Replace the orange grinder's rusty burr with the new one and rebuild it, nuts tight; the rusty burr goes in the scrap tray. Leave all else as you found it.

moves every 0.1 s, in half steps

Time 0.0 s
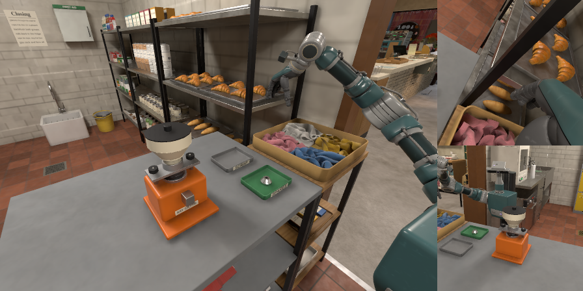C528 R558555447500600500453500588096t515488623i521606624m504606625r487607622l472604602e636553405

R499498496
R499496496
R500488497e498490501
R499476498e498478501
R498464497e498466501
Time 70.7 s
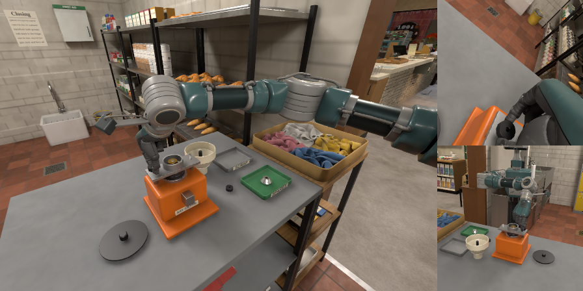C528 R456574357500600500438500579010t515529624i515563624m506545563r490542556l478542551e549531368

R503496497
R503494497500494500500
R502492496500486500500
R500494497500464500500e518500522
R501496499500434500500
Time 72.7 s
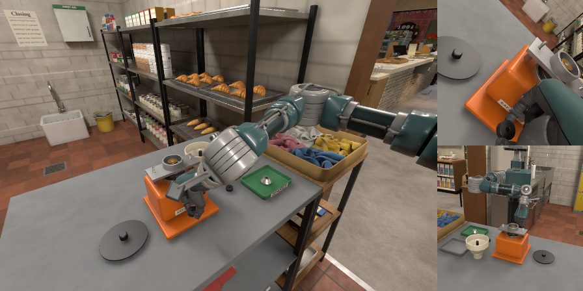C528 R485594335500600500429500571010t515529624i515563625m506545563r490542556l478542551e559539379

R543588464500520500500
R530584474499518499500
R516568485499512499500
R507548493501508499500e493522490
R503528497
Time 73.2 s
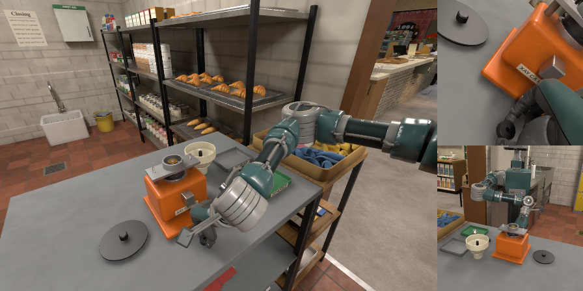C528 R491612331500600500439500579010t515529624i515563625m506545563r490542556l478542551e556551376

R500512497
R500506497
hold
hold
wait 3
R500502497
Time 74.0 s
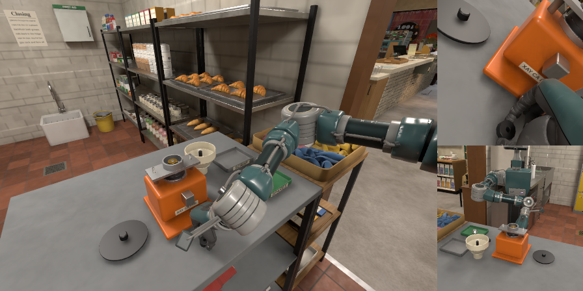C528 R490613330500600500438500579010t515529624i515563625m506545563r490542556l478542551e556551376

hold
hold
R500500497
Rt502518494i503484495r500501500
Rt501506499i501495499
Rt500499500i500501500r500499500
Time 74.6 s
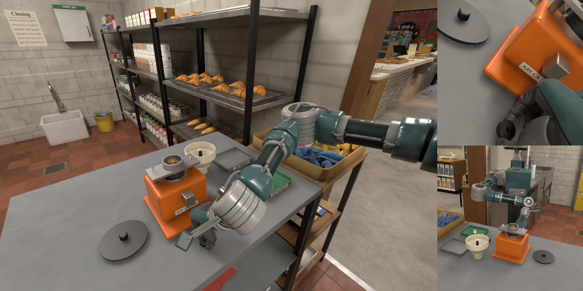C528 R490613330500600500438500579011t515528624i516564625m506545563r490543556l478542551e556551376

Rt500498500r500499500
Rt500498500i500501500
Rt500498500i500502500
Rt500494500i500506500m500500502r500500501l500499501
Rt501490500i500511500m500499505r500499504
Rt501490500m500500506l501498505
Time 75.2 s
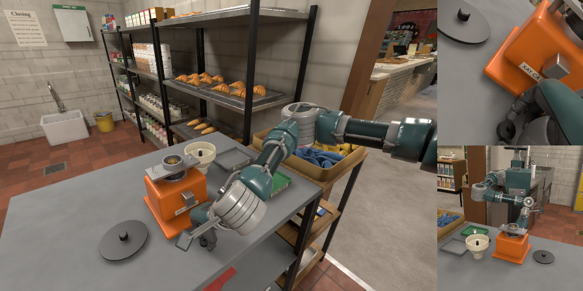C528 R490613330500600500438500579021t515522624i515571625m506544565r490541557l478541551e556551376

Rt501492500m500500506r500499507l501499504
R500498497i499503500m500500506l501498504
R500486497t500501500m500499505r500500504l501498503
R499468499t500498500i500504500r500500502l500500502
R499436501t499493500i500508500r500500502l500500502
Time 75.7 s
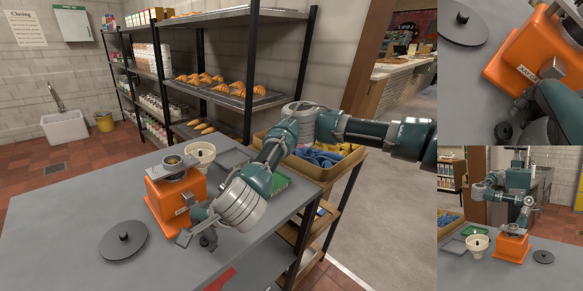C528 R490610330500600500438500579030t515516624i515578625m506543574r490540565l479538557e556550376

R497410503t499488500i500512500e503448509
R493396510t500490500l500500502
R487392518
R481394529500500500500
R474402539e511450506
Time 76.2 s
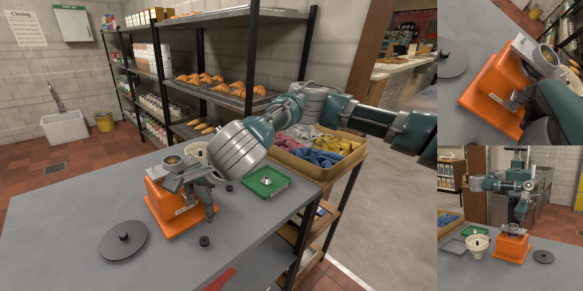C528 R487584335500600500438500579048t515504624i515590625m506543574r490540566l478539560e558536378

R465412550e514450506
R458422560
R452438571
R447450578
R447470581
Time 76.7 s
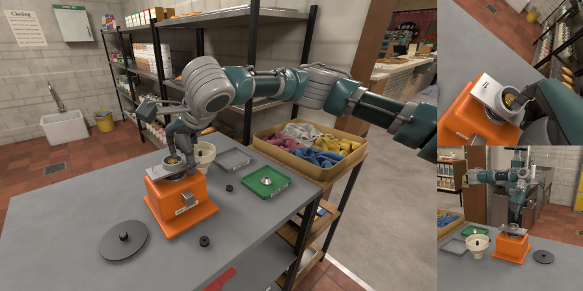C528 R476565352501600500438500579048t515503624i515590625m506543574r490540566l478539560e560527379

R449488577
R463508554
R480520528e497508500
R491516508
hold
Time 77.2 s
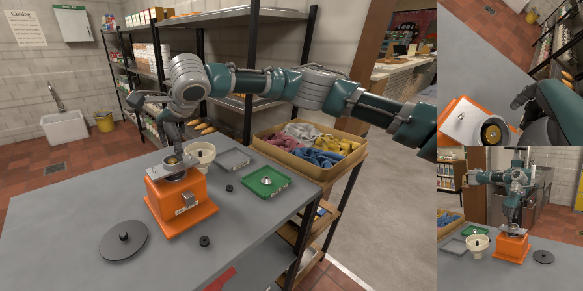C528 R467566365501600500438500579048t515503624i515590625m506543574r490540566l478539560e559528378

hold
hold
R502512496
R503524497500502500500
R501532499
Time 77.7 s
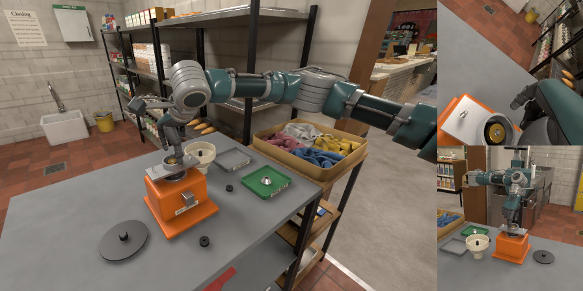C528 R467569365500600500439500579048t515503624i515590625m506543574r490540566l478539560e559529379

R500534497
R500530497
R500522497
R500510497
hold
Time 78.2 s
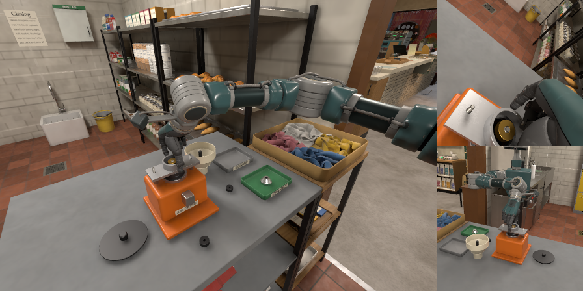C528 R467575365500600500439500579048t515503624i515590625m506543574r490540566l478539560e559533379

hold
Rt500505500i501496500
Rt500510500i501490500
Rt500513500i500486500
Rt500503500i500496500
Rt500507500i500494500m500500498r500500498l501500499
Rt501513499i501488499m500500497r500500497l501500497
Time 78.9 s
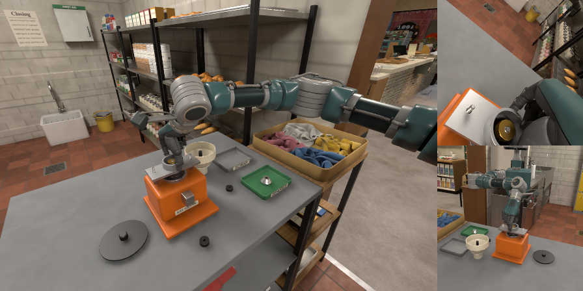C528 R467575365500600500439500579036t515512624i515581625m506543574r490540566l478539559e559533379

Rt501517498i501484498m500500497
Rm500500497r500500497l501501497
Rt501519497i502482497m500500497r500500497l501501497
Rm500500497
Rm500500497r500500497l500500498
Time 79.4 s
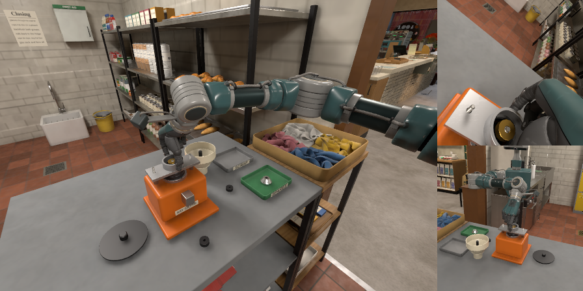C528 R467575365500600500439500579033t515514624i515579625m507544568r490540561l479540555e559533379

R500496497
R500480497m500500497r500501497l500500498
R500462497
R502448496m500500497r500501498l500501498
R503448494e499470493
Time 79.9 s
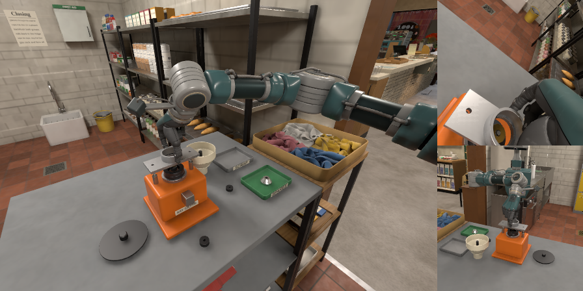C528 R467568365500600500439500579033t515514624i516579625m507544564r490541557l479540552e559530379

R500462480
R498480460m500501499r500501499l500501499
R496502432
R496514409
R497528398m500501500r499502499
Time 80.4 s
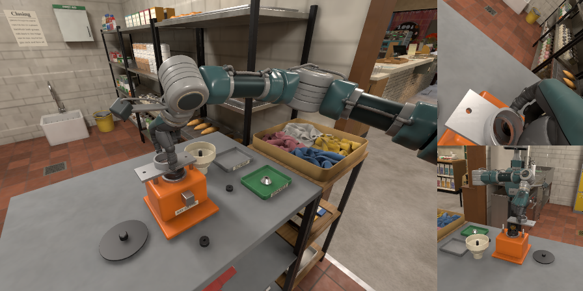C528 R466566350500600500439500579034t515514624i516579625m507545563r490542556l478542551e555527374

R497536401e461514459
R497546407e463518458
R496552409e464522457
R498562414e467528457
R499568421500498500500
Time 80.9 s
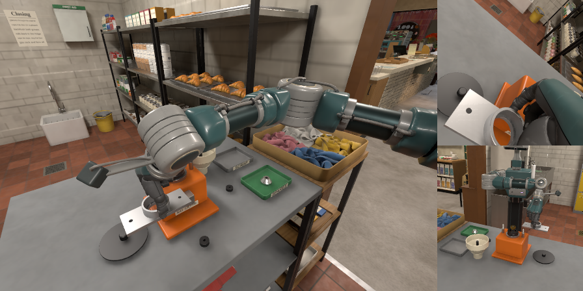C528 R466581326500600500439500579034t515514624i516579625m506545563r490543556l478542551e545533362

R499578432
R497584442
R498592458
R499592470e492570480
R502578484e498568486
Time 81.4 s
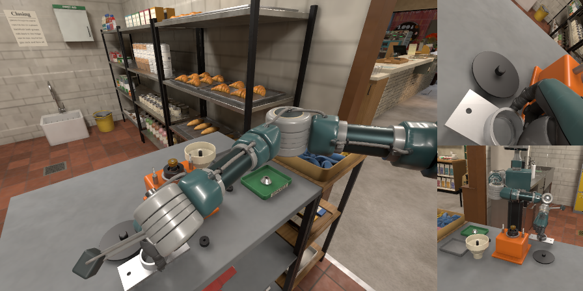C528 R465604314500600500438500579034t515514624i516579625m506545563r490543556l478542551e540547354

R503560492e503558492
R503534497e504540496
R503520500e503530497
hold
hold
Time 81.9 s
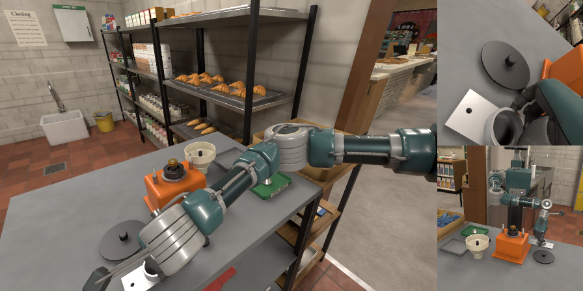C528 R465611314500600500438500579034t515513624i516579625m506545563r490543556l478542551e540557353

Rt502514499i501487499
R501500499t500505500i500495500
R501498499t500499500i500501500
R501496499t500499500i500501500
R501484499t500498500i500502500
R503466500t500498500i500502500
R503436509t500494500i500505500m500499502r500499501l500499501
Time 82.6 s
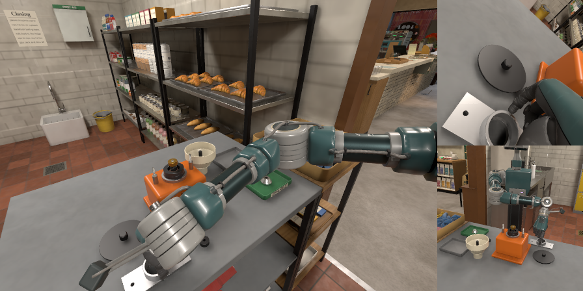C528 R465606314500600500438500579039t515510624i515583625m506545563r490543556l478542551e540555353

R502412520t500492500i500508500m500499505r500499502
R503402538m500500506r500498506l500499504e509432530
R504404554t500497500m500500506r500499504
R504410571m500500506r500499507l501499506
R505420578t500503500i500497500m500499505r500499506l501499506e529448545
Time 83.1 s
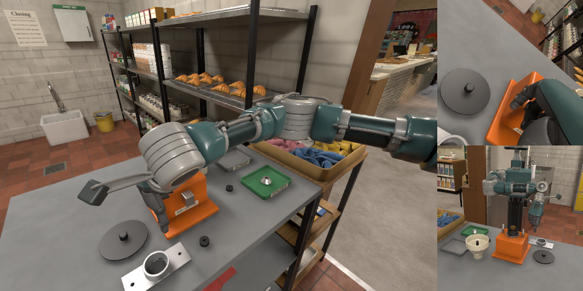C528 R465582328500600500438500579049t515503624i515590625m506544572r490541563l478540557e544541361

R507426585t500509500i500491500e536446546
R505432589t500512500i500488500
R506442594t500511500i500488500
R506446596t500510500i500488500
R505460595t500509500i500495500
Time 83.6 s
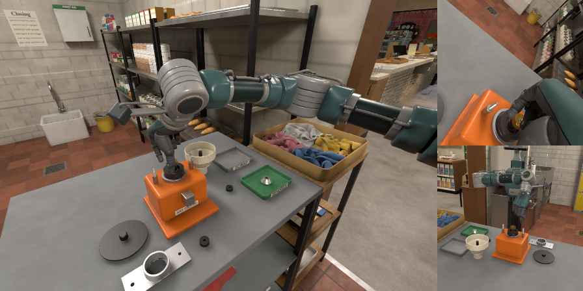C528 R467566353500600500438500579025t515518624i515573626m506544574r490540566l479539560e554531373

R504474588t500503500
R503496561t500502499i500494499r500500499l500500499
R502514531t500501500i500497500r500500499
R501516510t500503500i500497500
Rt501510498i501492498m500500498r500500498l501500498
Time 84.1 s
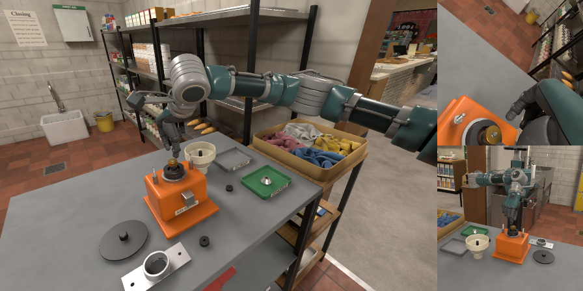C528 R467566365500600500438500579019t515523624i515569625m507544574r490540565l478539559e559532378

Rt500501500i500499500m499500500r500500501l501500500
Ri500503500m500500501r500500501
Ri499505501
Rl500500501
R500504494
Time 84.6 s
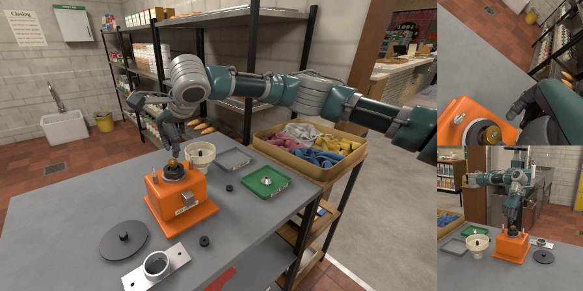C528 R467566365500600500438500579018t515523624i515570625m507544574r490540566l479539559e559532378

R500514494e501502501
R499524496
R500530497
R502532496
R501528499
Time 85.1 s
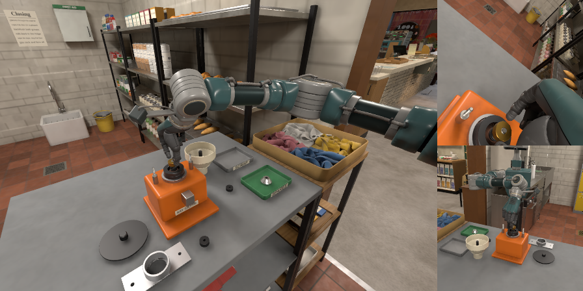C528 R467573365500600500438500579018t515523624i515570625m507544574r490540566l479539560e559534379

R486518500
R463508502
R466502505
R500500514
R531500523t500504500
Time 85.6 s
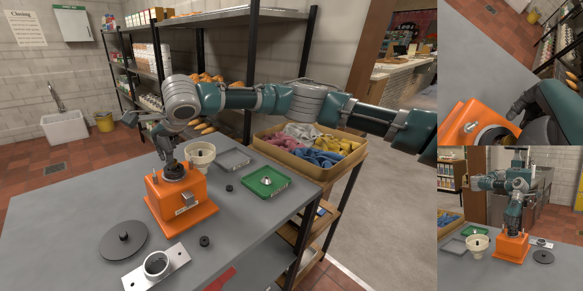C528 R463575366500600500438500579022t520519625i515570625m507544574r490540566l479539560e556536376

R539498532t498505499
R543500517t493507499e532496528
R550500480t493511498
R534498451t496508499
R497498453t499500500
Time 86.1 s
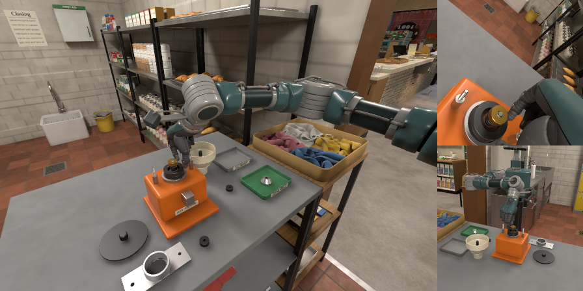C528 R473575364500600500439500579016t514526624i515571625m507544574r490540566l479539560e563536382

R470498465t501498501
R464500462
R459500478
R454498519i502490499
R472496546i501495500
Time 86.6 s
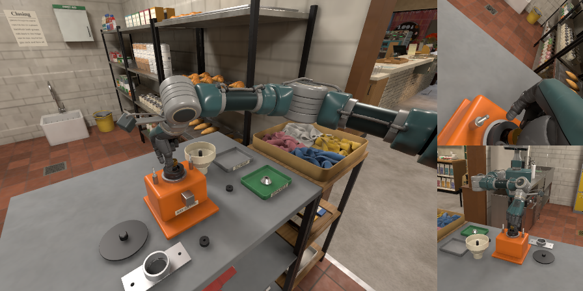C528 R462575363501600500438500579018t515524625i515569625m507544574r490540566l479539560e555536375

R508500540i500499500
R532500528i500501500e530496529
R539500532t496501499e532496530
R542500518
R549500481t492508498
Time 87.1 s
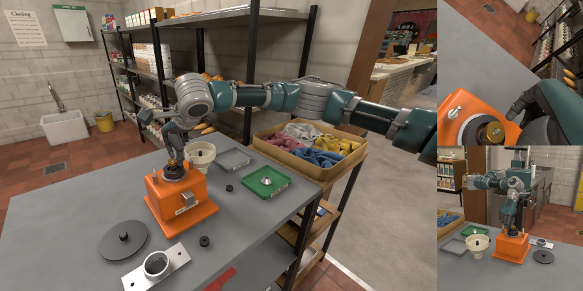C528 R470575369500600500439500579021t516521624i516570625m507544574r490540566l479539560e561536381

R532498453t496506499
R497498453t499501500
R471500464t501500501
R463500461i500498500
R459500478i501494499
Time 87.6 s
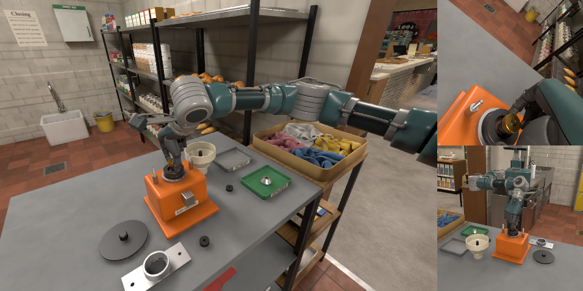C528 R467575360500600500439500579022t515524625i514577626m507544574r490540566l479539560e558536378

R454498519i502490499
R472498546i501496500
R508500540i500499500e515500516
R530500529i499501500e530498529
R539500532e532498530
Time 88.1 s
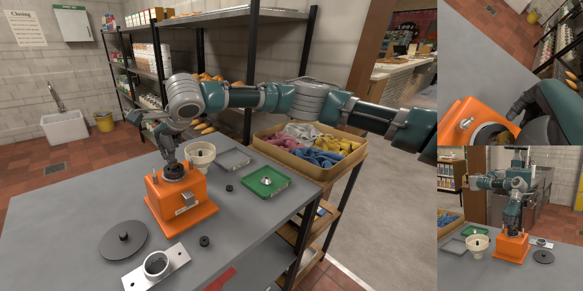C528 R465574367500600500438500578024t522518625i515570625m507544574r490540566l479539560e558536378

R543500517t493504499i500501500
R550500480t492508498
R532498453t496506498
R495498455t499501500
R468498464
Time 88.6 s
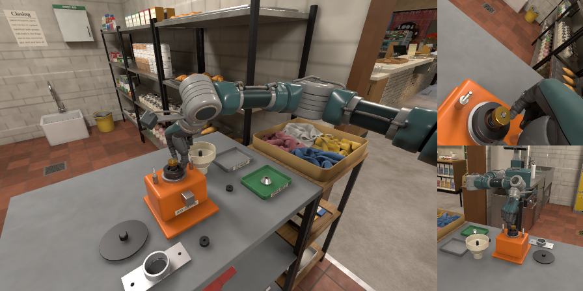C528 R471574364500600501439500579020t514524624i514574626m507544574r490540566l479539560e562536381

R463500461t501499501
R459500478i502493499
R454498519i502490499
R472498546i501496500
R509500541i500500501e515496516
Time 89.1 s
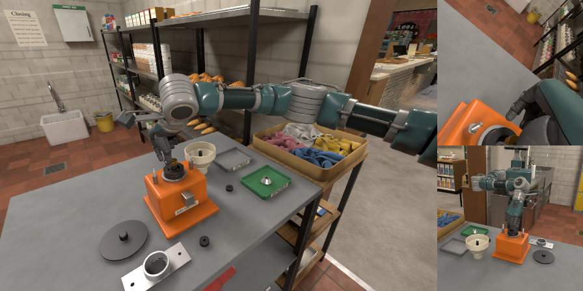C528 R461575365501600500438500579019t516523625i516569625m507544574r490540566l479539560e555536375

R532500530
R539498532i499501500
R530500532t493504499
R516502523t492509498
Rt496510498
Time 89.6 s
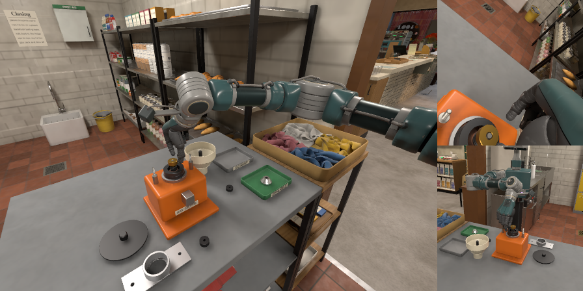C528 R468575372500600500439500579019t514523624i515570625m507544574r490540566l479539560e562536381

Rt499503500
Rt501499501
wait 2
R500498497
Rt501500500
R500496494
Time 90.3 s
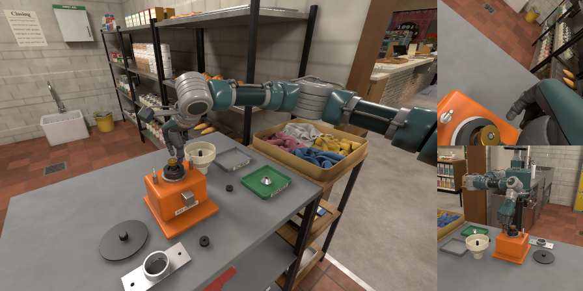C528 R468574372500600500438500579019t514523625i515570625m507544574r490540566l479539560e562536381

R502498496
hold
R504500493
R522498468
R537498443
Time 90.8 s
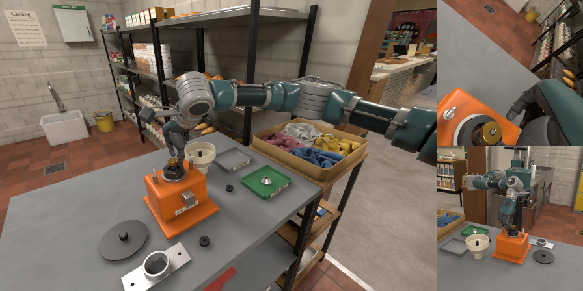C528 R470574369500600500438500579019t515523625i515570625m507544574r490540566l479539560e562536382

R517498448
R481500466
R463500467
R460500464i502494500e467490468
R458500496i502490499e472494474
